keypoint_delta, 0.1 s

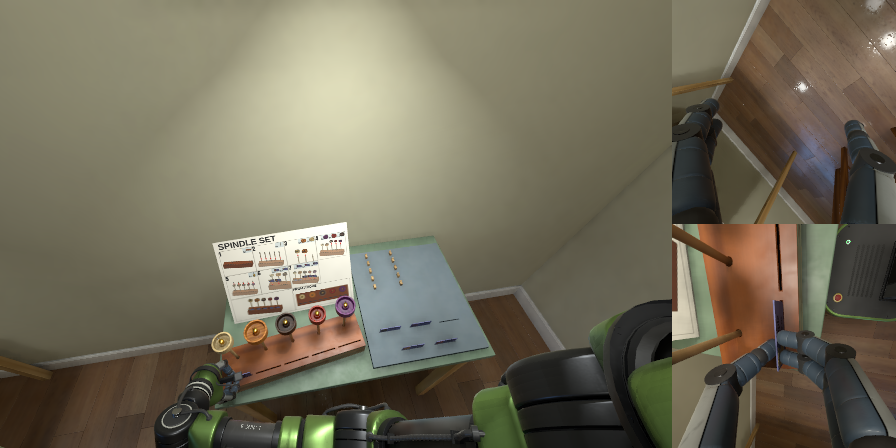R -281 832 160, 15 95 26, 32 20 -93, 0, tips 0 -12 146, 12 2 143, -12 2 143. L -749 890 -111, -33 91 25, 67 42 -61, 126, tips 0 75 145, 12 -74 147, -12 -74 147. Base. Head -9 49. Camera 1717, 0 75 66, 100 0 0

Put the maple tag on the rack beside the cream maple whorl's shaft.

R500501500499498504502500496t500497499i500501502m500501502 L500500500 B500500500
